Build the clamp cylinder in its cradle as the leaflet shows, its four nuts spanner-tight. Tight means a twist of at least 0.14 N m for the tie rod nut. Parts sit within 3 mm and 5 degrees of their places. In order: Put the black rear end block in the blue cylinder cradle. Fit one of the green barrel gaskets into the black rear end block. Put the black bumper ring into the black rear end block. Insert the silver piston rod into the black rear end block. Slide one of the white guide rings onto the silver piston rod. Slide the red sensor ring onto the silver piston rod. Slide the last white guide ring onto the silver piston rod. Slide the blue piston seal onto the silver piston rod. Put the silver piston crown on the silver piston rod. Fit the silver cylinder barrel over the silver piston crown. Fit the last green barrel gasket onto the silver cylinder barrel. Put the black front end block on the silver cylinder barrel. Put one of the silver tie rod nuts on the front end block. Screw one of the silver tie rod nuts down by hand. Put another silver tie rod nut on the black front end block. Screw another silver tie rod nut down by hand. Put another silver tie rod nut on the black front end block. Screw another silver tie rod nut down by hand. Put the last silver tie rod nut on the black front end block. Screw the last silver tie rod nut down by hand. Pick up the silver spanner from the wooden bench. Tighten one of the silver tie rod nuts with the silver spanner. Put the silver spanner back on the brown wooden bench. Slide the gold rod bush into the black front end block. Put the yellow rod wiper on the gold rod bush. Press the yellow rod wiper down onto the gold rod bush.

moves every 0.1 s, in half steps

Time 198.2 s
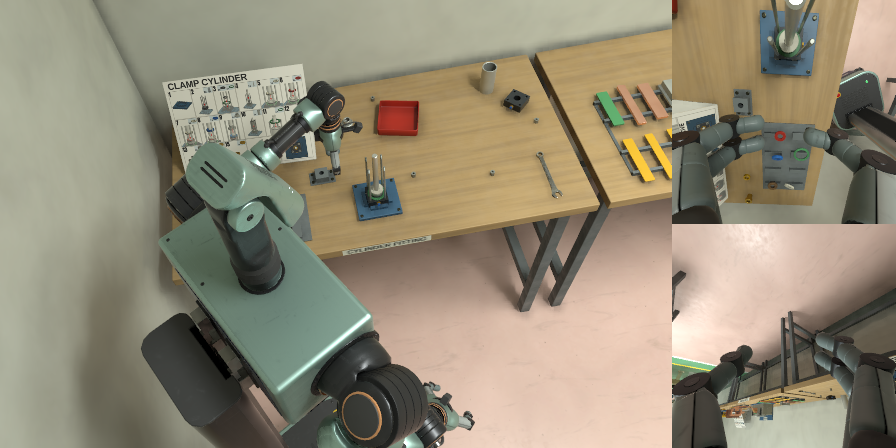C556 R531842346532585541419502559070t500456645i512543647m488543647e454767276 L466813503499600499516499401038t500528629i512473631m488473631e408767451

L435542491
L438546492
L440548493
L440550493
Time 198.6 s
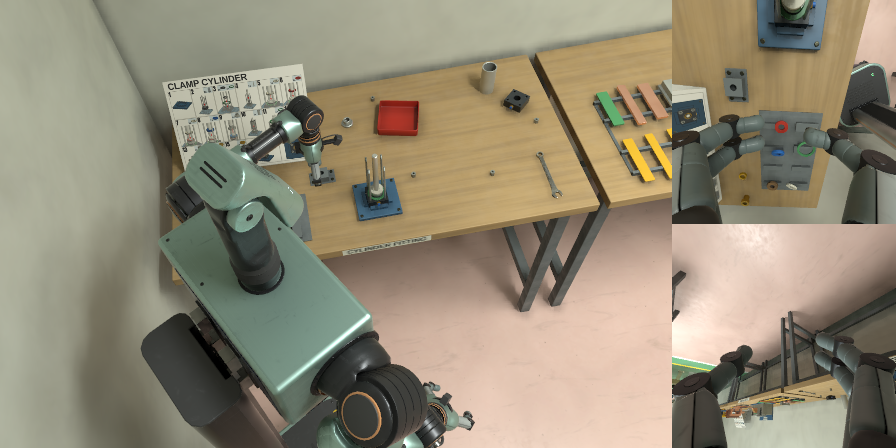C556 R531842346532585541419502559070t500456645i512543647m488543647e454767276 L452823502499600499517499401038t500528629i512473631m488473631e394764449

L447550493
L449554493
L451554494
L454550495
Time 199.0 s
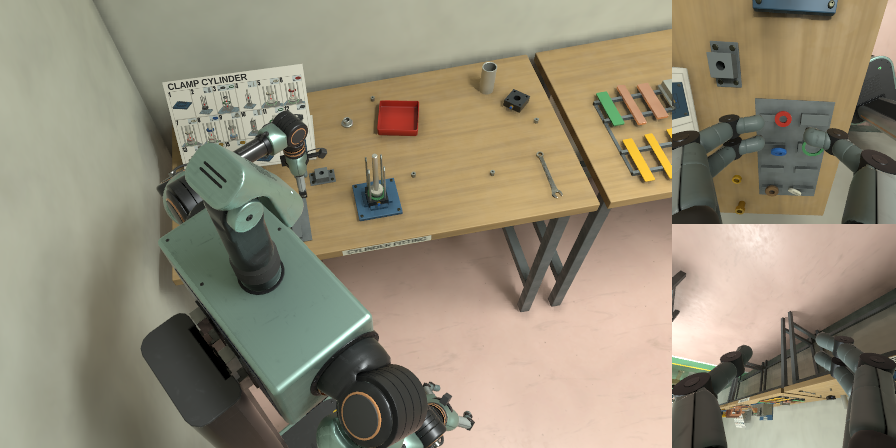C556 R531842346532585541419502559070t500456645i512543647m488543647e453767276 L441835501499600499517499401038t500528629i512473631m488473631e387762447

L460550495
L468550494
L479550495
L485548495
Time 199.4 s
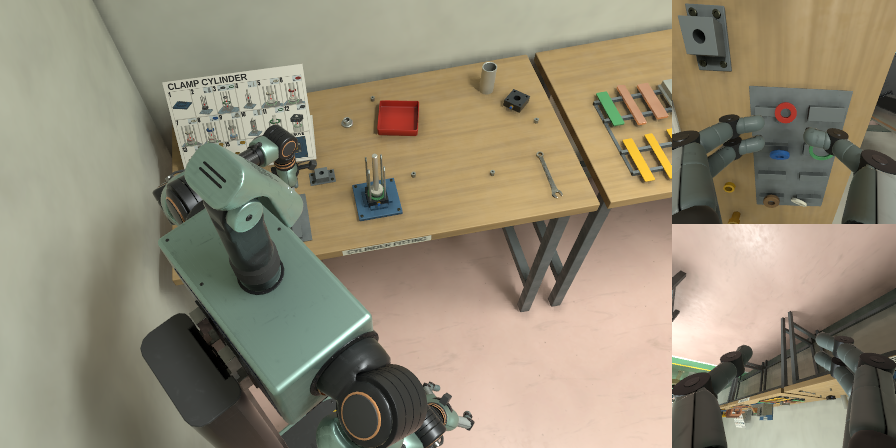C556 R531842346532585541419502559070t500456645i512543647m488543647e453767276 L434846501499600498517499401038t500528629i512473631m488473631e386764444

L494542496500500500500
L498538494
L502532495
L501528496
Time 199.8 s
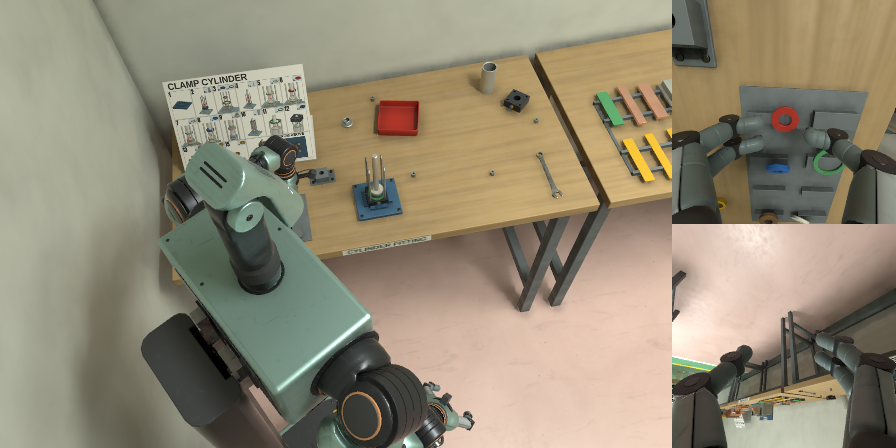C556 R531842346532585541419502559070t500456645i512543647m488543647e453767276 L433855500499600498517498401038t500528629i512473631m488473631e390768441

L501520497
L499514498
hold
hold
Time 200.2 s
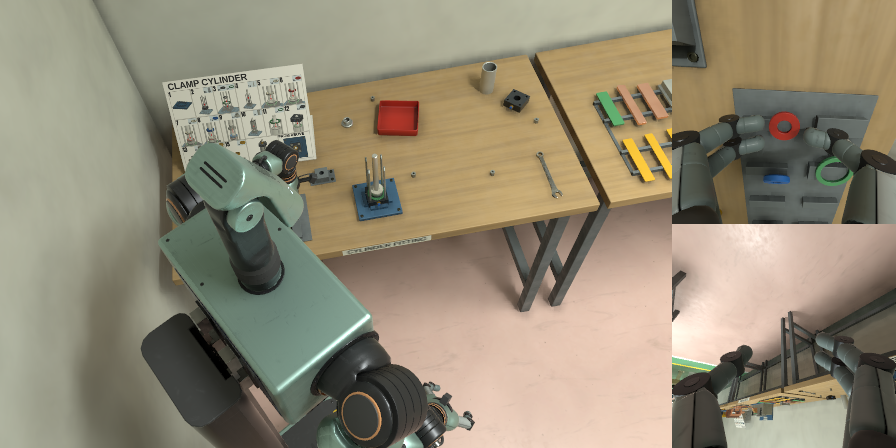C556 R531842346532585541419502559070t500456645i512543647m488543647e453767276 L433858500499600498517498401038t500528629i512473631m488473631e392769441

L499498498
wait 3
L499500496t500499500i500501500m500501500
hold
L496504495
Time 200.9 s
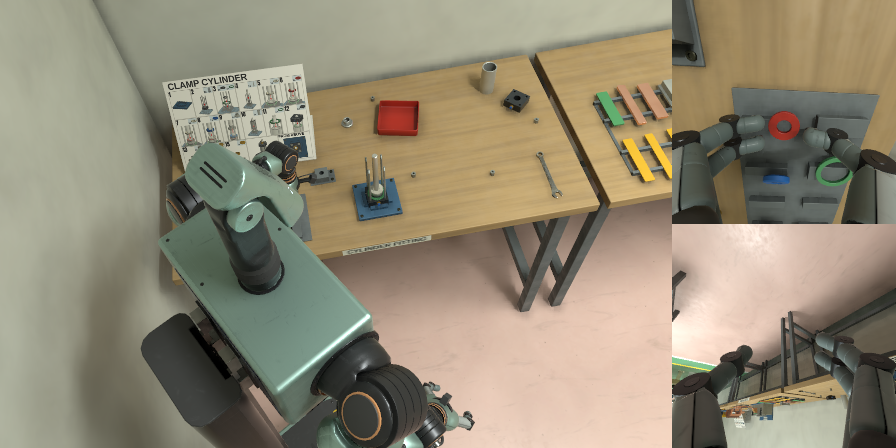C556 R531842346532585541419502559070t500456645i512543647m488543647e453767276 L433859500499600498517498401037t500527629i512474631m488474631e392769441

L496504495
L498506494
L499506498
L499506498
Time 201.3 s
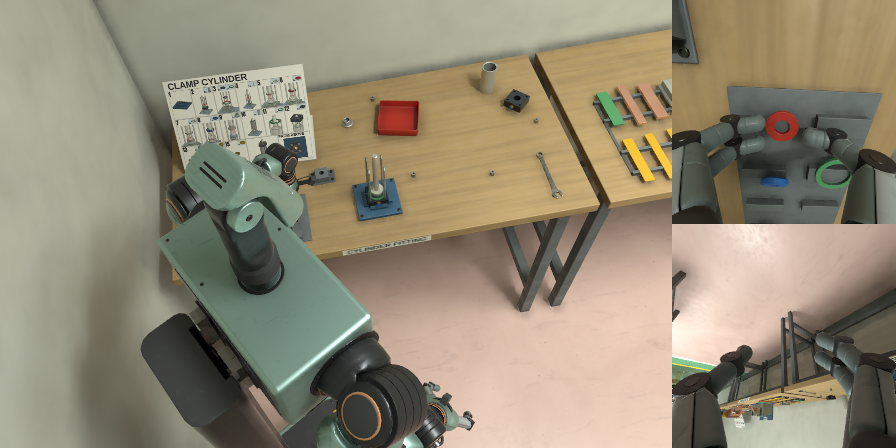C556 R531842346532585541419502559070t500456645i512543647m488543647e453767276 L433860499499600498517498401036t500527629i512474631m488474631e392770440

L500506500
L500504500
L500502500
hold
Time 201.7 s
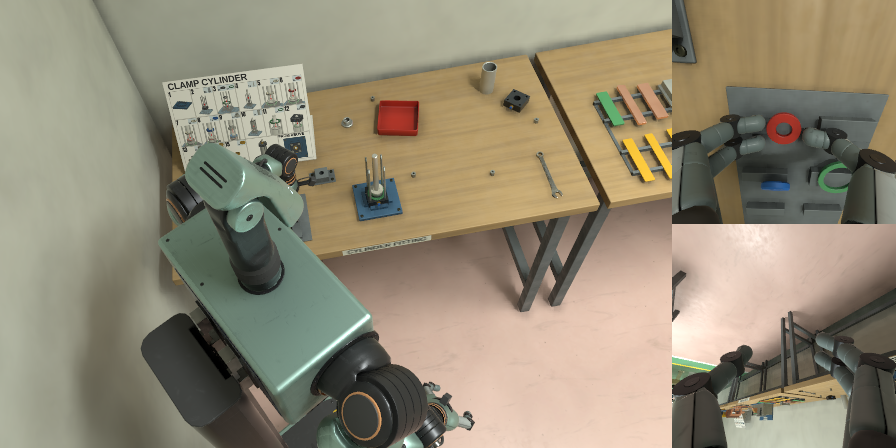C556 R531842346532585541419502559070t500456645i512543647m488543647e453767276 L432861500499600498517498401036t500527629i512474631m488474631e393770440

hold
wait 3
Lt500492500i500509500m500509500
Lt500499500i500501500m500501500
L501498497t500498499i500503499m500502499
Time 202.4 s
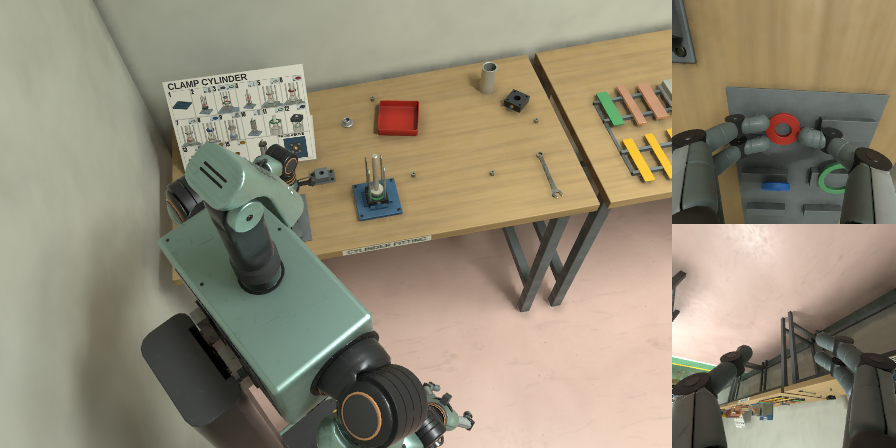C556 R531842346532585541419502559070t500456645i512543647m488543647e453767276 L432862500499600498517498401028t500523630i512478631m488478631e393770440

Lt500503500i500501500m500505500
Li500501500m500505500
Lm500505500
Lt500498500i500501500m500500499
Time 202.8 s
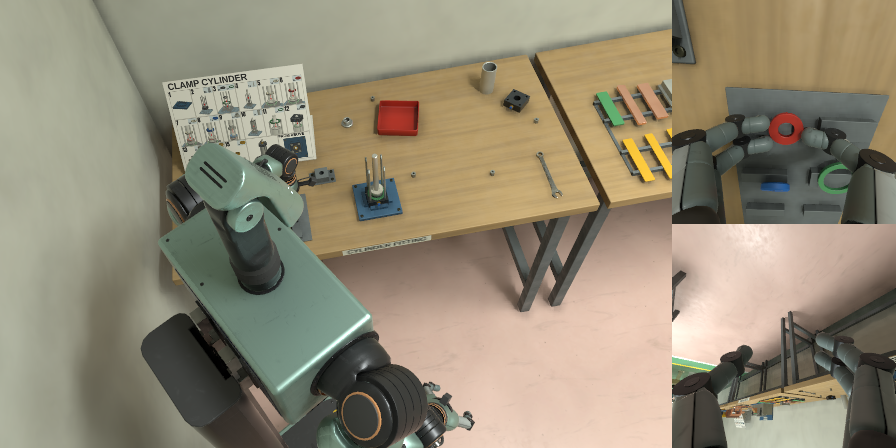C556 R531842346532585541419502559070t500456645i512543647m488543647e453767276 L433862500499600498517498401029t500526629i512478631m488482631e393770440

Lt500495499i500503499m500501499
hold
Li500503499m500502499
hold
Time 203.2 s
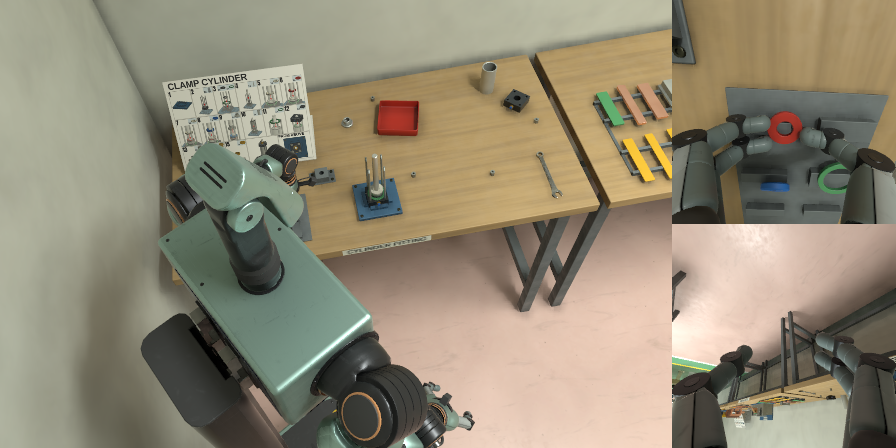C556 R531842346532585541419502559070t500456645i512543647m488543647e453767276 L433862499499600498517498401027t500524630i512479631m488481630e393770440

hold
L499490498
L499482498t500496498
L501476497
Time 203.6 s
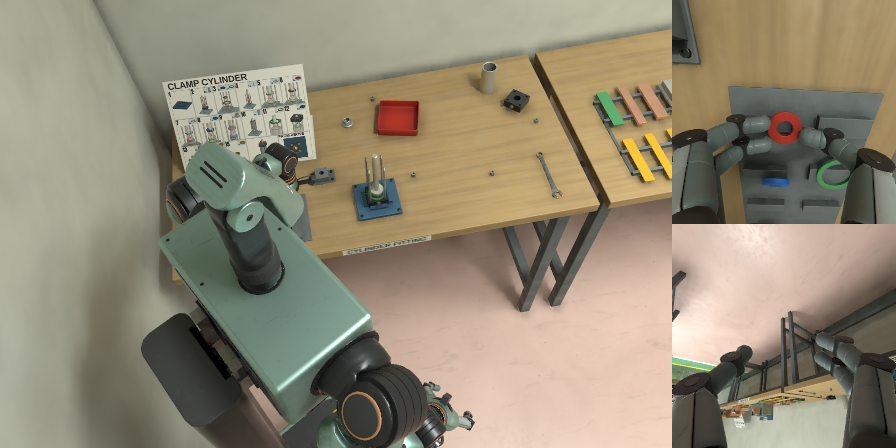C556 R531842346532585541419502559070t500456645i512543647m488543647e453767276 L433859499499600498517498401027t500524630i512479631m488481630e392770440

L505470496
L510462499m500503499
L516456498
L522450501
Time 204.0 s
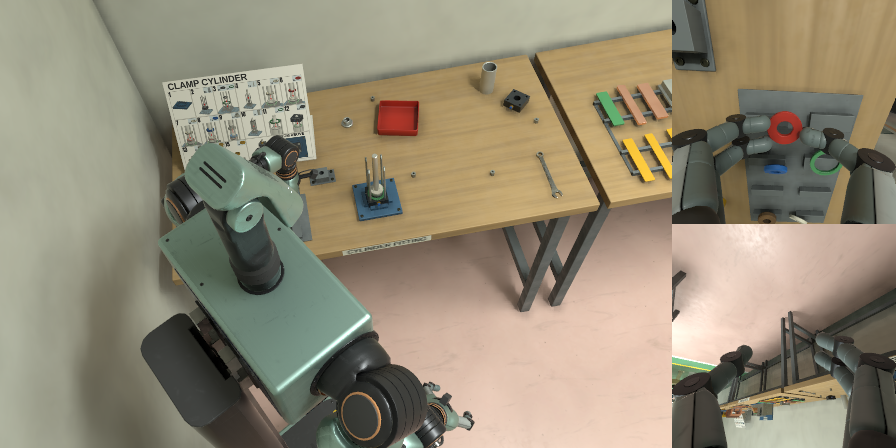C556 R531842346532585541419502559070t500456645i512543647m488543647e453767276 L435852499499600499517499401027t500524630i512479631m488481630e389768441

L529444503
L535440503
L539438501
L539434501
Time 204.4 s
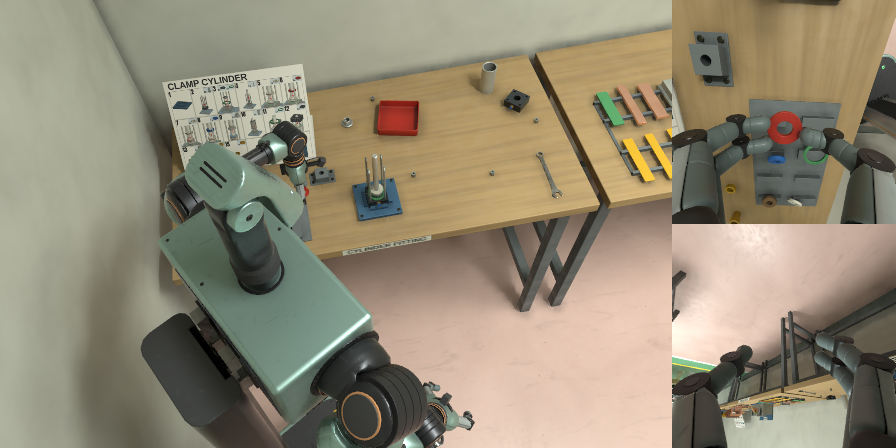C556 R531842346532585541419502559070t500456645i512543647m488543647e453767276 L442839500499600499517499401027t500524630i512479631m488481630e389766444

L539434501
L538436499
L539436501
L538438499
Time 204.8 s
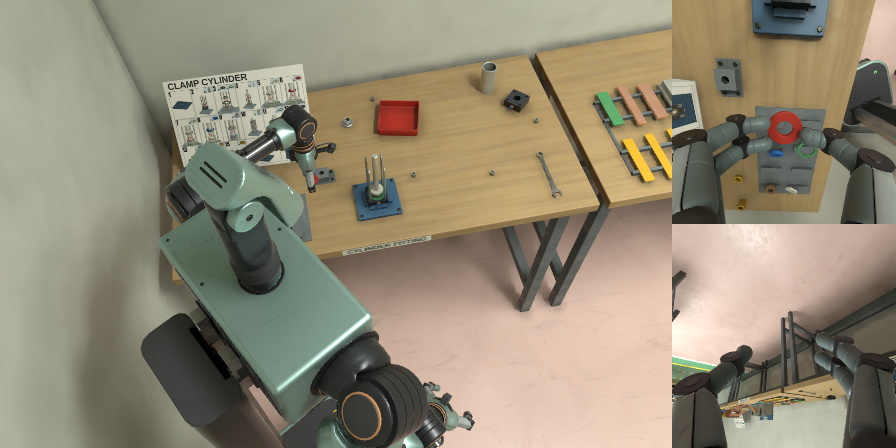C556 R531842346532585541419502559070t500456645i512543647m488543647e453767276 L450826501499600499517499401027t500524630i512479631m488481630e392764448

L538438499
L542436500
L545440501
L550446504
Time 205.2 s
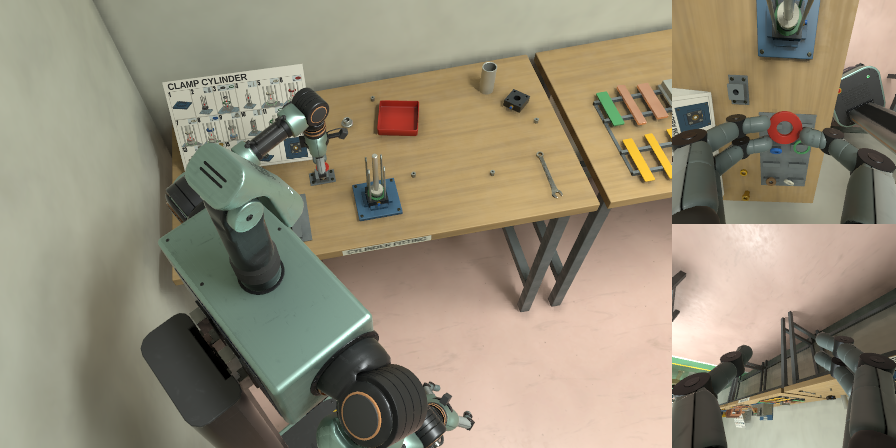C556 R531842346532585541419502559070t500456645i512543647m488543647e453767276 L459814501499600498517499401027t500524630i512479631m488481630e398764451

L553454507
L560462507
L566470507
L566482507
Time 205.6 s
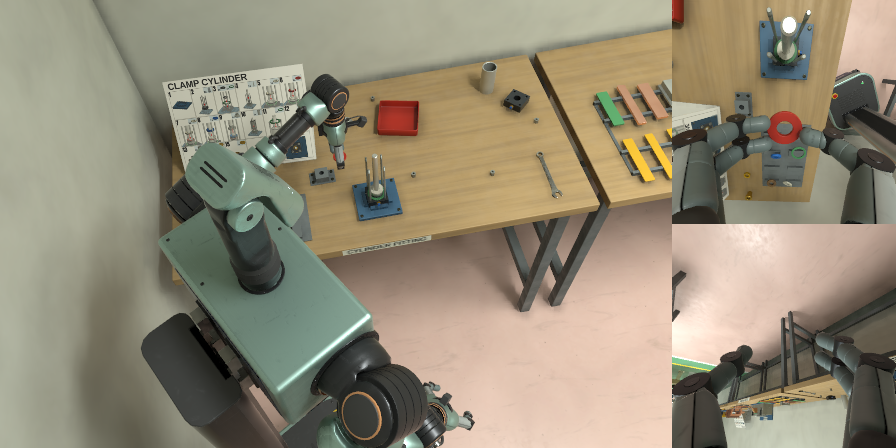C556 R531842346532585541419502559070t500456645i512543647m488543647e453767276 L471807503499600498517498401027t500524630i512479631m488481630e414767452

L562492508
L556498508
L552498509
L549498508
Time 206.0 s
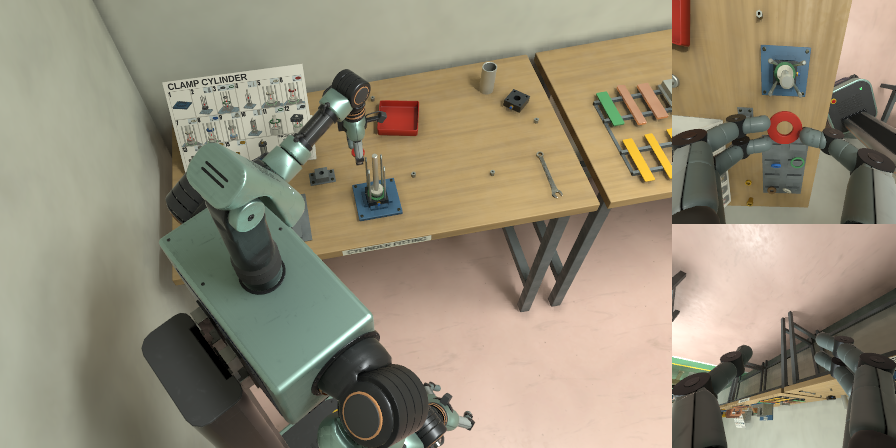C556 R531842346532585541419502559070t500456645i512543647m488543647e453767276 L483806505499600498517498401027t500524630i512479631m488481630e429767452

L546498505
L541500503
L535502503
L524508502
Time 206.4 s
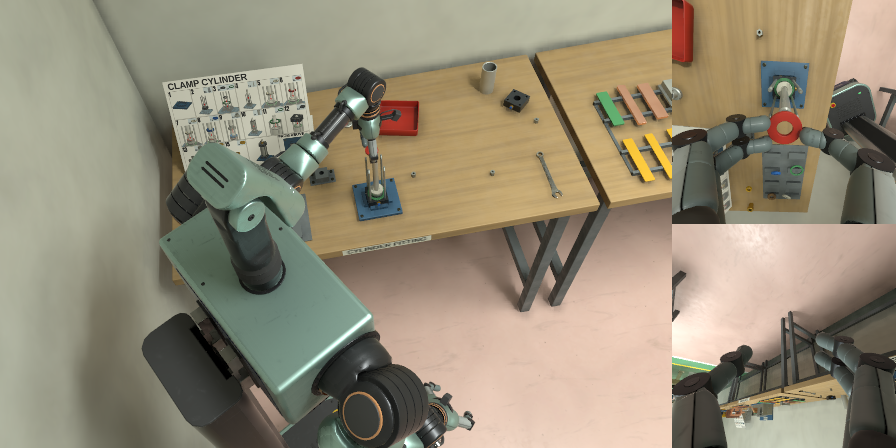C556 R531842346532585541419502559070t500456645i512543647m488543647e453766276 L493807507499600498517498401027t500524630i512479631m488481630e439765451

L513514500
L504516499
L499512498
hold
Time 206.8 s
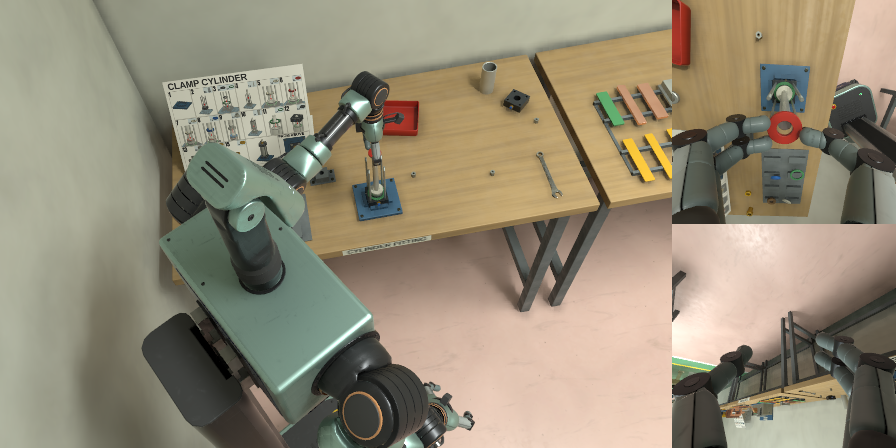C556 R531842346532585541419502559070t500456645i512543647m488543647e453766276 L494811507499600498517498401027t500524630i512479631m488481630e441765451

hold
L499498498
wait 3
L499498496501500497500
L499498496500500494500
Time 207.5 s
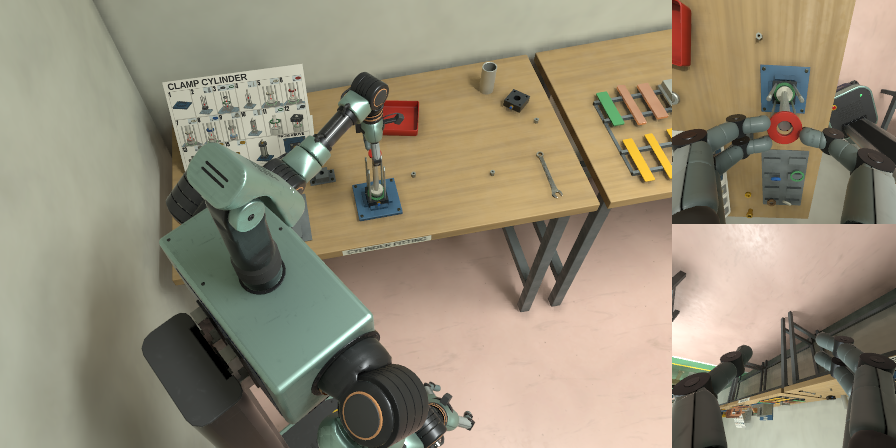C556 R531842346532585541419502559070t500456645i512543647m488543647e453766276 L494811507500600499517499401027t500524630i512479631m488481630e440765450

L496500495499500490500
L497500497499500490500
L499500496499500492500
L499502498
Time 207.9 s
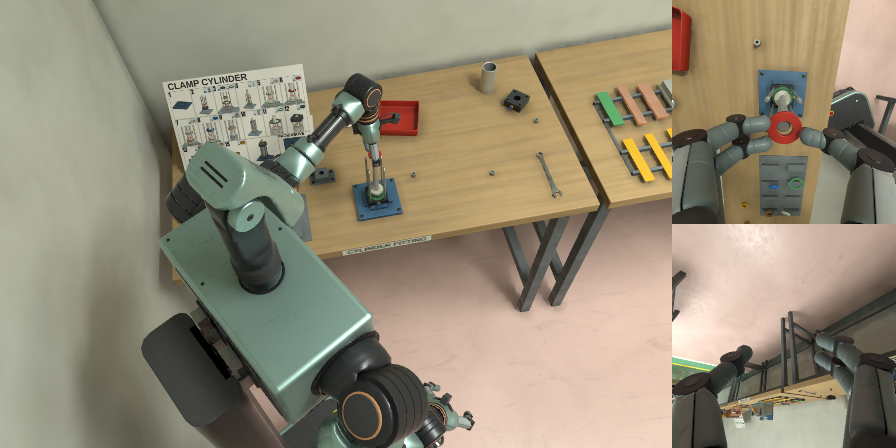C556 R531842346532585541419502559070t500456645i512543647m488543647e453766276 L494811507506600498516497401027t500524630i512479631m488481630e437766451

L499504498
L499504498
L501504497
L499504496
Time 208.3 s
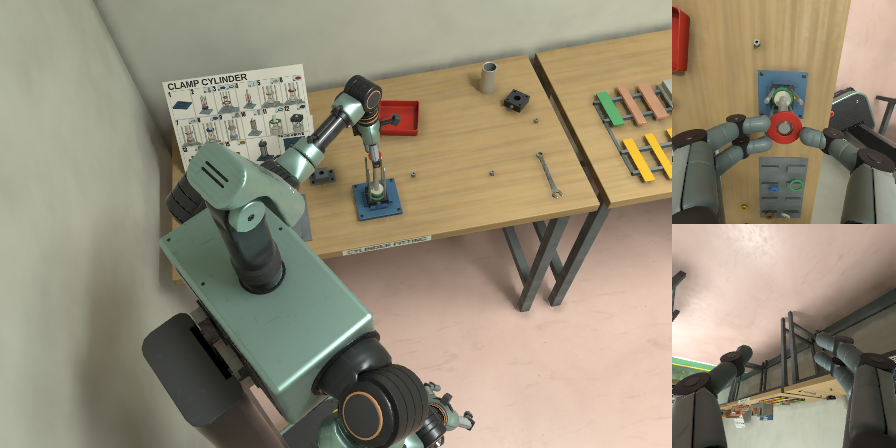C556 R531842346532585541419502559070t500456645i512543647m488543647e453766276 L494813507506600498516496401027t500524630i512479631m488481630e436766450

L499504496
L497506499
L497508499
L499508496
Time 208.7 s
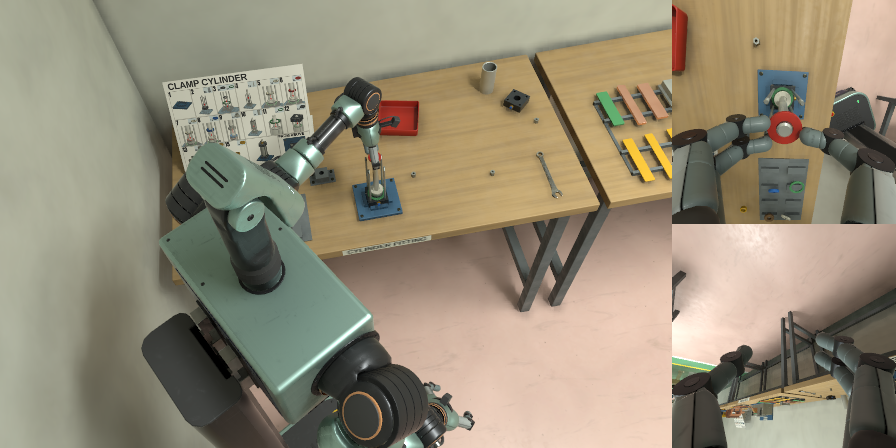C556 R531842346532585541419502559070t500456645i512543647m488543647e453766276 L494814507507600498516496401027t500524630i512479631m488481630e436766450

L499508496
L499508498
L499508498
L499506498
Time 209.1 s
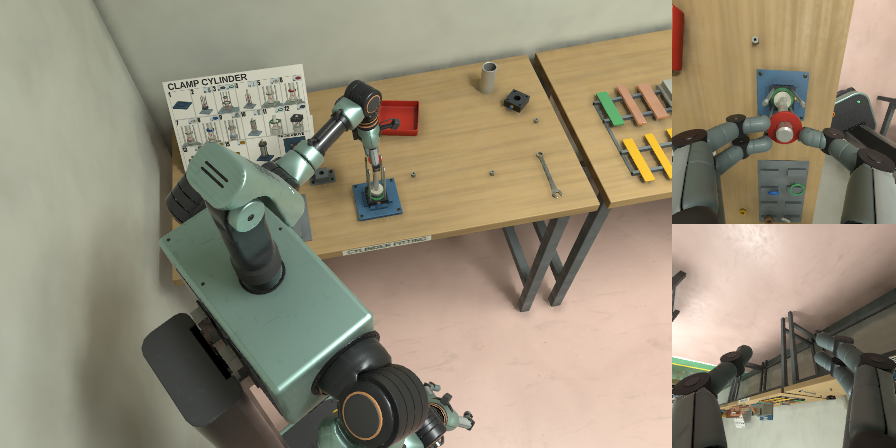C556 R531842346532585541419502559070t500456645i512543647m488543647e453766276 L494816507507600497516496401027t500524630i512479631m488481630e436767450

L499506498
hold
hold
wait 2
Lt500498499i500502499m500501499
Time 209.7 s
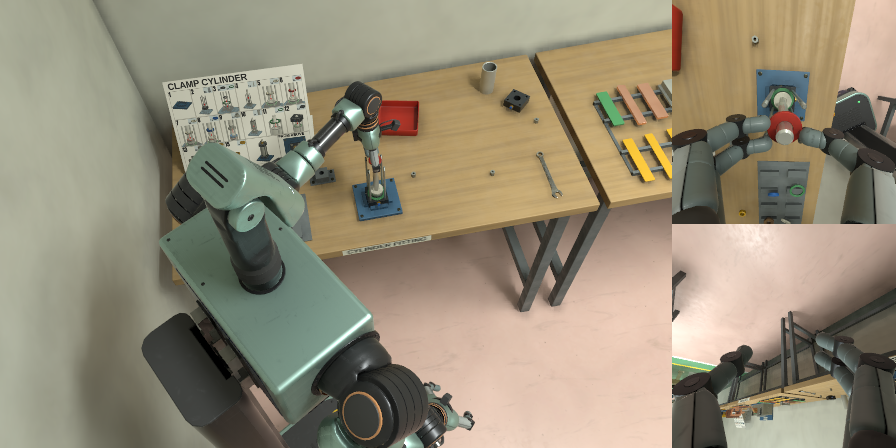C556 R531842346532585541419502559070t500456645i512543647m488543647e453766276 L494818507507600498516496401027t500524630i512479631m488481630e437767450

Lt500501500i500501500m500501500
Lt500502500i500498500m500498500
Lt500503500i500497500m500497500
Lt500504500i500495500m500495500
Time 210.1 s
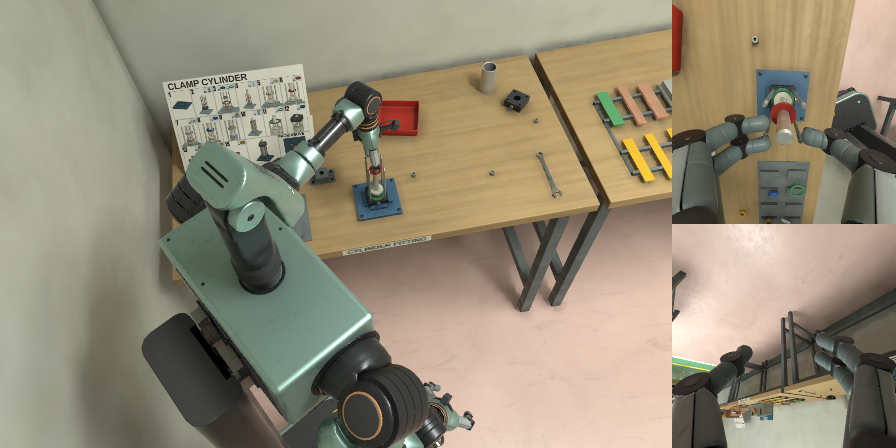C556 R531842346532585541419502559070t500456645i512543647m488543647e453766276 L494818507507600498516496401031t500526630i512477631m488479630e437767450

Li500495500m500493500
hold
hold
hold
hold
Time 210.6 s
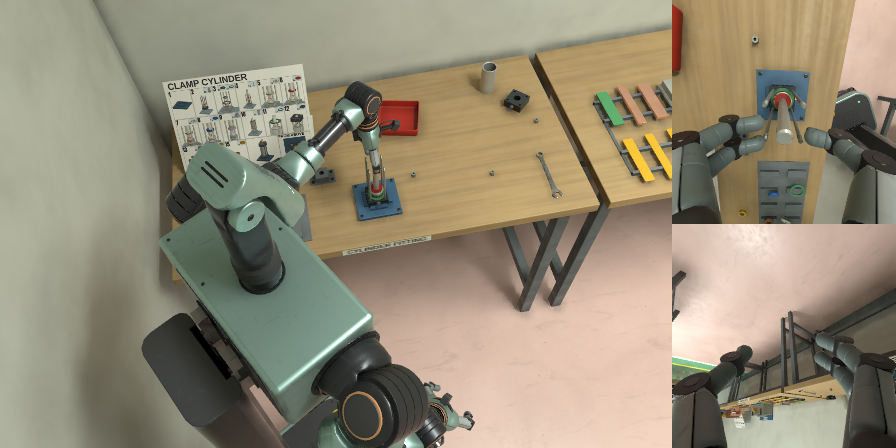C556 R531842346532585541419502559070t500456645i512543647m488543647e453766276 L494818507507600498516496401038t500528630i512473631m488473630e437767450

Lt500499500
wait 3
L499488498
L499478498
L499466496
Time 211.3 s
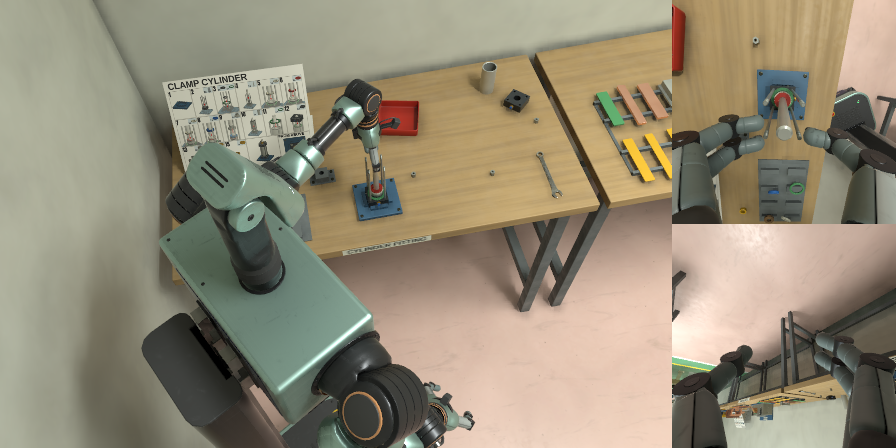C556 R531842346532585541419502559070t500456645i512543647m488543647e453766276 L494816507507600498516496401038t500528630i512473631m488473630e436766450

L497458497
L485452495
L470452493500502500500
L448474491500504500500
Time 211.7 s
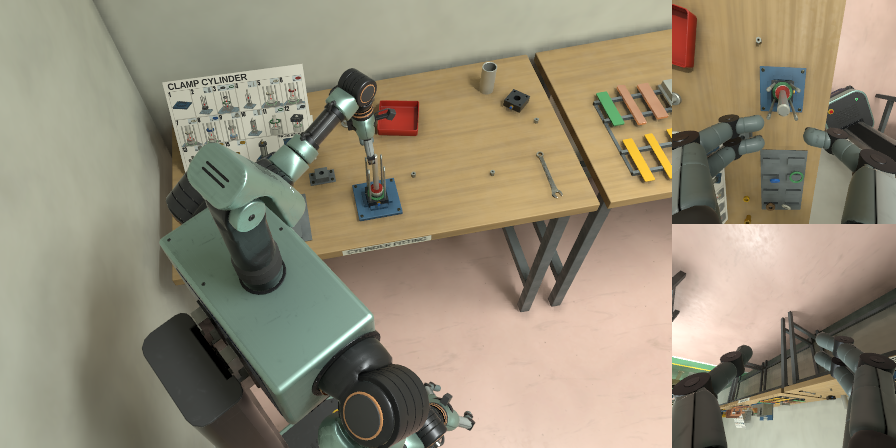C556 R531842346532585541419502559070t500456645i512543647m488543647e453766276 L490806506507600498515497401038t500528630i512473631m488473630e433766452

L431500490499506498500
L422512489499506496500
L423516491501508496500
L423522491501510496500
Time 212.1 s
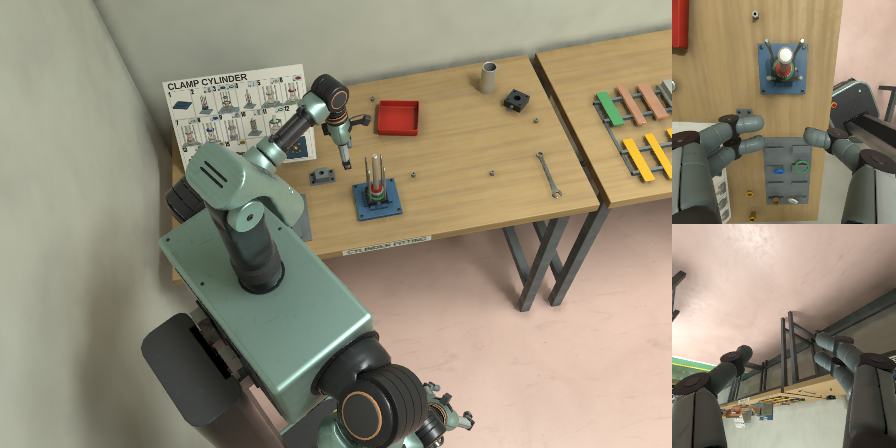C556 R531842346532585541419502559070t500456645i512543647m488543647e453766276 L474809504509600498510497401038t500528630i512473631m488473630e414767452

L425526490501512496500
L428528487501514496500
L428532483500514494500
L432536481500516494500
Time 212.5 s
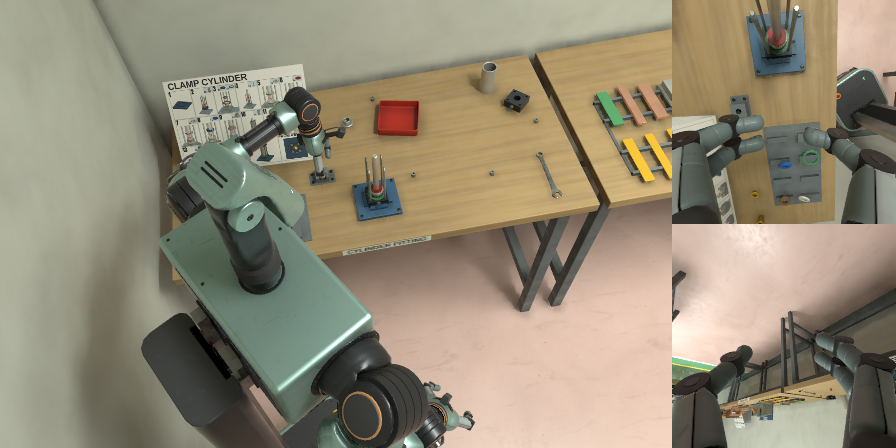C556 R531842346532585541419502559070t500456645i512543647m488543647e454767276 L458816502512599497500497400038t500528630i512473631m488473630e393761452

L437536484502516493500
L440536485502518493500
L438536488500518494500
L436538486500516494500
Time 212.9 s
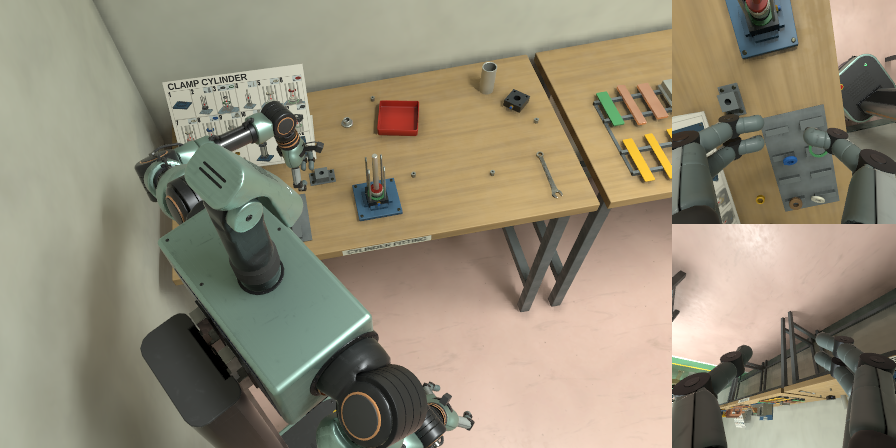C556 R531842346532585541419502559070t500456645i512543647m488543647e454767276 L445824500516599496487498401038t500528630i512473631m488473630e378751452

L435540484502516493500
L431542484502518493500
L431540484502518493500
L435534483502518493500
